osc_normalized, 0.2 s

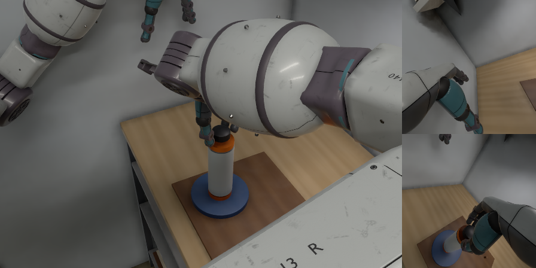R 663 81 222, 0 -2 -100, 99 11 0, 47, tips 22 24 153, 30 91 154, 6 91 155. L 761 346 341, 0 0 -100, -100 0 0, 119, tips 21 13 152, 30 -130 154, 6 -130 154. Camera 193 -350 767, 52 54 -66, 71 -70 -2

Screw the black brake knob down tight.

[-0.008, 0.003, 0.000, 0.001, 0.007, 0.511, 0.24, 0.000, 0.000, 0.000, 0.000, 0.000, 0.000, 0.000, 0.000, 0.000, 0.000, 0.001, 0.000, 0.000, 0.000, 0.000, -1.00, 0.000, 0.000, 0.000, 0.000, 0.000, 0.000, 0.000, 0.000, 0.000]
